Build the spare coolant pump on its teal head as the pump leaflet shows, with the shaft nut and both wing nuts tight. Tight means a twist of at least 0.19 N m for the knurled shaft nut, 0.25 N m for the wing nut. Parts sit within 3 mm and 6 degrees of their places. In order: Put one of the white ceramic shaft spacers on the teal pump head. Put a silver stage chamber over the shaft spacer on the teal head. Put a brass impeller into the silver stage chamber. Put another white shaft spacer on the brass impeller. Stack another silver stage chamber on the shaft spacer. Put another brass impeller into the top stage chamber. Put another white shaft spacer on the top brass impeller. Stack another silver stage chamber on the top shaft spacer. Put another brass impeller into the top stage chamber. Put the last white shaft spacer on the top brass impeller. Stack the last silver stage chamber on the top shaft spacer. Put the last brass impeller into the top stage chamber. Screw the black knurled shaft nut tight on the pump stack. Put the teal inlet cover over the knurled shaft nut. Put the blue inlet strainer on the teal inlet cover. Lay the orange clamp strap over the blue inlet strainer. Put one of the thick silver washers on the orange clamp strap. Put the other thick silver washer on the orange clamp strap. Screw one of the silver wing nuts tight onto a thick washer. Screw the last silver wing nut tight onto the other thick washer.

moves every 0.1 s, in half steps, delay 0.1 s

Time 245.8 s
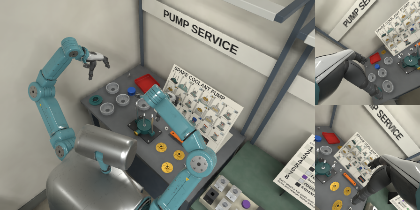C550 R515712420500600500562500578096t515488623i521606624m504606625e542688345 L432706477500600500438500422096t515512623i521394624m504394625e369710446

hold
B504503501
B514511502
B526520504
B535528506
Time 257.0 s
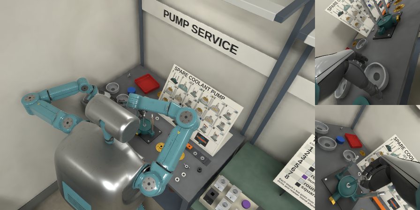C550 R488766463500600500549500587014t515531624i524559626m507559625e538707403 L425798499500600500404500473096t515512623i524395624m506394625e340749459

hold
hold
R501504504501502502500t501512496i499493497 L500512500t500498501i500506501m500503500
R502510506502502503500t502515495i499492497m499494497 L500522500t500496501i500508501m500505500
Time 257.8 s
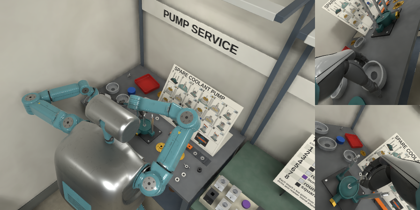C550 R488769463498600501550500587012t516532624i525559625m506559625e539709404 L426803499500600500404500473091t515507624i524403625m506400625e340749459

R500530500 Lt500502500m500505500
R500538500 Lm500505500
R500556500 Lt500499500i500503500m500501500
R500570500 Lt500492502i499506501m500503500
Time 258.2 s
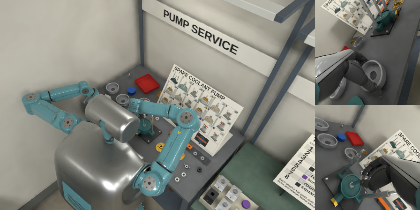C550 R488776463499600501550499587012t517532624i525559625m506559625e539712406 L426804499500600500404500473088t515507624i524403625m506405625e340749460

R500568500 Lt500485503i499508501m500506500
R498556501 Lt500485503i499507501m500507500
R500538500 Lt500485502i500508501m500508500
R500524500
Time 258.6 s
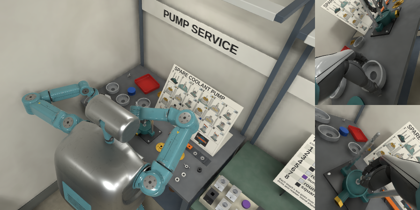C550 R488789463499600501550500587012t516532624i525559625m506559625e538719409 L425804499500600500404500473084t515505625i523406625m506406625e340749459

R500512500
hold
hold
R500500500500502500500t500507498i499496499m500497499 L500498500
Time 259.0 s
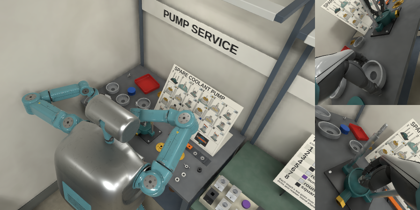C550 R488792463499600501550499587012t516532624i525559625m506559625e538720410 L426804499500600500404500473083t515504625i524406626m506406625e340749460

Rt500499500i500499500m500499500 L500492500
Ri500501500m500501500 L500480500
R500498500500498500500t500499500i500502500m500502500 L502464499
R500486500t500499500i500503500m500503500 L503438498500498500500
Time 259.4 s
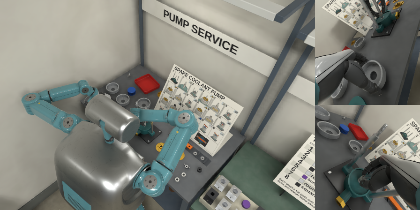C550 R488792463499600501550500586016t516529624i525560626m506560625e538720410 L425801499500600500404500473083t515504625i524406626m506406625e340749459

R500470500t500498500i500503500m500503500 L505412496499496498500
R500442500t500493500i500508500m500509500 L508396491500492500500e505496509
R500418500t499495500i499507500 L513392484500492500500e513494520
R500402500 L520398477500492500500
